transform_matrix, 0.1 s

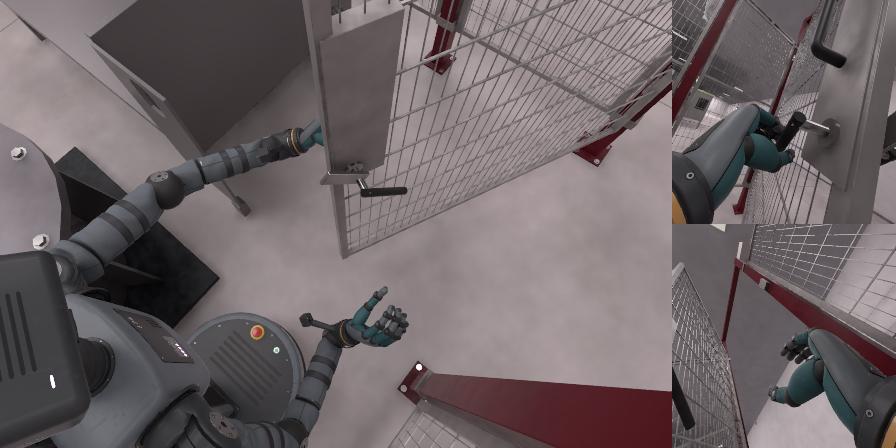R 433 -252 756, 87 -2 50, -41 -59 69, 52, tips 15 13 124, 21 80 126, 4 80 125, -12 81 122, -27 83 109. L 658 3 844, 26 -96 -8, -71 -14 -69, 12, tips 15 -34 124, 21 -60 126, 4 -62 126, -13 -61 122, -28 -61 110. Camera 293 -284 1576, 23 26 -94, 64 -77 -5
right matrix: -0.282 -0.414 0.865 0.433 0.806 -0.592 -0.021 -0.252 0.521 0.692 0.501 0.756; gripper: 0.052; thumb: 0.015 0.013 0.124; index: 0.021 0.080 0.126; middle: 0.004 0.080 0.125; ring: -0.012 0.081 0.122; little: -0.027 0.083 0.109
left matrix: -0.648 -0.714 0.265 0.658 -0.236 -0.142 -0.961 0.003 0.724 -0.686 -0.077 0.844; gripper: 0.012; thumb: 0.015 -0.034 0.124; index: 0.021 -0.060 0.126; middle: 0.004 -0.062 0.126; ring: -0.013 -0.061 0.122; little: -0.028 -0.061 0.110

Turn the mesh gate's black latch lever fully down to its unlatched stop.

right matrix: -0.282 -0.415 0.865 0.433 0.806 -0.591 -0.020 -0.252 0.520 0.692 0.501 0.756; ring: -0.012 0.082 0.122; little: -0.028 0.082 0.110
left matrix: -0.648 -0.714 0.266 0.660 -0.238 -0.142 -0.961 -0.004 0.723 -0.686 -0.078 0.842; gripper: 0.000; thumb: 0.017 -0.055 0.115; index: 0.020 -0.045 0.121; middle: 0.004 -0.053 0.123; ring: -0.013 -0.057 0.120; little: -0.028 -0.059 0.110
